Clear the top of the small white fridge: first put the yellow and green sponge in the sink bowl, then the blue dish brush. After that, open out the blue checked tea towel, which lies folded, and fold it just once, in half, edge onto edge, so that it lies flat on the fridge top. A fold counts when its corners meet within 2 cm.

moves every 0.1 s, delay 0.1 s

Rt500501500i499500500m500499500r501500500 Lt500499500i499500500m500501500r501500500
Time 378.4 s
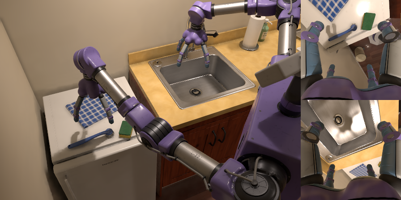C544 R559708553500600500425500434195t500390679i609500679m500609679r391500679 L438709452500600500575500566195t500610679i610500679m500390679r390500679

R498502497498499501500t500512500i488500500m500488500r512500500 L498502497501501500500t500488500i488500500m500512500r512500500
R496505491496497502500 L494505494501503500500i488500500m500512500r512500500
R493509485494495503500t500510499i489500499m500489499r511500499 L490508488502505500500t500490500i489500500m500511500r511500500
R490512479491493505500t500506499i490500499m500490499r510500499 L487511484503507500500t500494500i489500500m500511500r511500500
R487514475489492507500t500505500i489500500m500489500r511500500 L484514480504509500500t500495500i489500500m500511500r511500500
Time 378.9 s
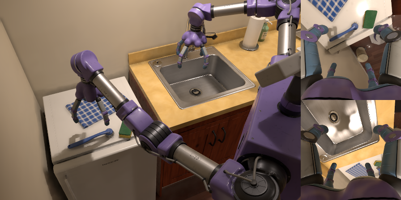C544 R557711548497600493429493430173t500403679i596500679m500596679r404500679 L435712449500600502579499562174t500597679i597500679m500403679r403500679

R485514471487492508500t500506500i488500500m500488500r512500500 L483515477505511501500t500495500i489500500m500511500r511500500
R485513470487492509500t500507500i487500500m500487500r513500500 L483516474505512502500t500494500i489500500m500511500r511500500
R484511470487492511500t500508500i488500500m500488500r512500500 L484517473504512502500t500492500i489500500m500511500r511500500
R484509471487493512500t500508500i488500500m500488500r512500500 L485518472503512502500t500492500i489500500m500511500r511500500
R483508471487494512500t500509500i488500500m500488500r512500500 L486519471503513503500t500491500i489500500m500511500r511500500
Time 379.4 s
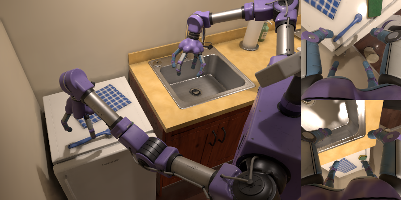C544 R548717532483594469443465425144t500414679i577500679m500577679r423500679 L426720436499599511590497543146t500587679i579500679m500421679r421500679

R482506471487495513500t500509500i495500500m500495500r505500500 L488520470503514503500t500491500i488500500m500512500r512500500
R482505473487496514500t500510500i495500500m500495500r505500500 L490520469502514504500t500491500i488500500m500512500r512500500
R482503475488497514500t500510500i497500500m500497500r503500500 L492522468502515504500t500491500i488500500m500512500r512500500
R481501477489498515500t500505500 L494523468501516504500t500491500i488500500m500512500r512500500
R480500479489500515500t500505500 L495525468500517503500t500489500i488500500m500512500r512500500
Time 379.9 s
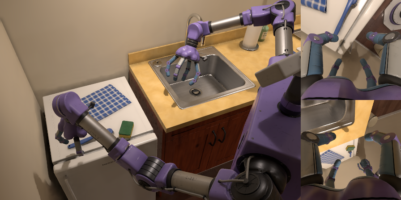C544 R538719516466578448461438432119t500429679i568500679m500568679r432500679 L420731420496599516599502517115t500573679i562500679m500438679r438500679

R481500483489501515500t500502500i496500500m500496500r504500500 L498525469500517503500t500488500i488500500m500513500r513500500
R481499486491503515500t500508499i487500498m500487498r513500498 L500527469500517503500t500488500i487500500m500513500r513500500
R482499489492504514500t500503500i495500500m500495500r505500500 L502527470500518503500t500487500i487500500m500513500r513500500
R483499493492505513500t500501500i504500500m500504500r496500500 L505527472499518503500t500487500i488500500m500511500r511500500
R483500496493506512500t500498501i508500501m500508501r492500501 L506528472499518503500t500487500i494500500m500506500r506500500
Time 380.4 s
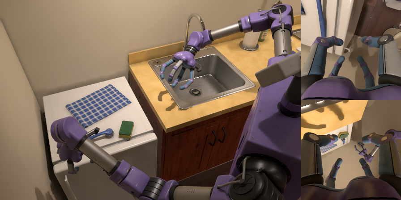C544 R528718508446556438478419446105t500435678i560500678m500560678r440500678 L420745403495598518598508484078t500554679i544500679m500457679r457500679

R485501499495508511500 L508528473499518502500t500487500i496500500m500504500r504500500
R486502501495509510500 L509527474498518501500t500495498i492500497m500508497r508500497
R487503504496509510500 L510527475498518501500t500488494i479500491m500521491r521500491
R488505507497509509500 L511527475498518501500t500495499i494500498m500506498r506500498
R490505507497510507500 L512525477499517501500t500490497i490500496m500510496r510500496
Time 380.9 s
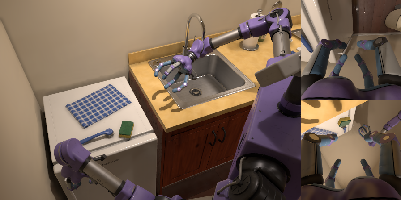C544 R519718509428539442488411456114t500433679i567500679m500567679r433500679 L425760389497599517587511452044t500537676i527500674m500473674r473500674

R492506508498509505500 L511523480499515501500t500488496i488500494m500512494r512500494
R495506507498508503500 L510518484499512500500t500504502i511500504m500489504r489500504
R497506506499506502500 L507512488499509500500
R498504504 L504507493500505500500t500510505
L502504497500502500500
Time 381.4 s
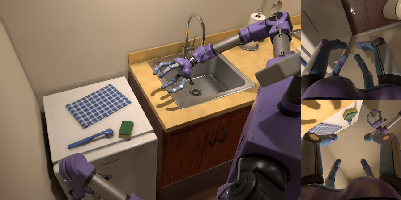C544 R516721513418531452489409460114t500433679i567500679m500567679r433500679 L430769380500599516573511433053t500537678i535500678m500465678r465500678

R499500500500501500500
hold
hold
hold
hold
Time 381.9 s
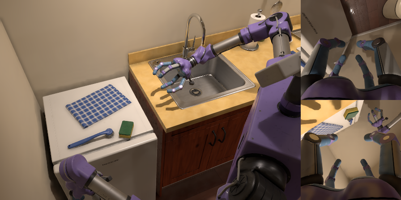C544 R516721513418531452489409460114t500433679i567500679m500567679r433500679 L430770380500599516573511432056t500538679i537500679m500463679r463500679

R498500503501502502500
R496499506503504504500
R494498508506506507500
R492497510507509509500
R490497513508511509500
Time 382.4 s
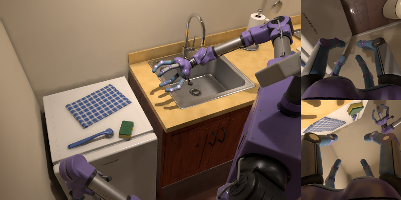C544 R514720516413527460493411455114t500433679i567500679m500567679r433500679 L430770380500599516573511432056t500538679i537500679m500463679r463500679

R489496514508512510500
R489496513509513510500
R489496512509514509500
R488495511509515507500
R488496510509516506500
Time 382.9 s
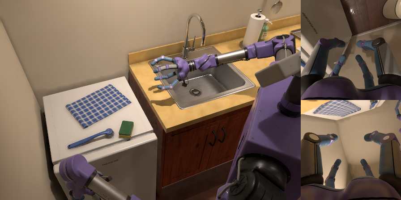C544 R508718523403516484495418443114t500433679i567500679m500567679r433500679 L430770380500599516573511432056t500538679i537500679m500463679r463500679

R487496507509516505500
R486495504508516504500
R484493500507515501500
R484493494507513499500
R483493487506510498500
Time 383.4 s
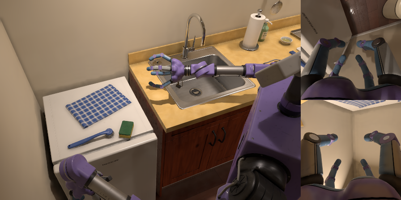C544 R500714527401511513483427434114t500433679i567500679m500567679r433500679 L430770380500599515573511432056t500538679i537500679m500463679r463500679

R483492482505508497500
R482491478504506494500
R482491476503503492500
R483494475502500491500
R484500475501498489500
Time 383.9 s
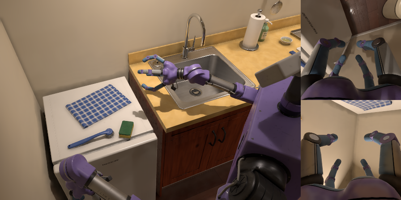C544 R491710516405519525469435430114t500433679i567500679m500567679r433500679 L430770380500599515573511432056t500538679i537500679m500463679r463500679

R484505476500495486500
R484510477499493485500
R485513479499492484500
R486514479499490484500
R486514479499489484500
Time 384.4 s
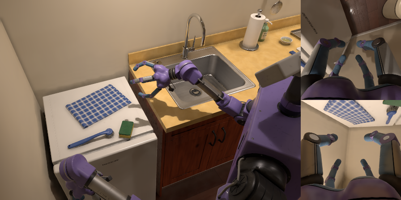C544 R483716504410542515462444426114t500433679i567500679m500567679r433500679 L430770380500599515573511432056t500538679i537500679m500463679r463500679

R487515480499489485500
R487514480500489485500
R488514480500489485500
R487513479500489485500
R488513480501488486500
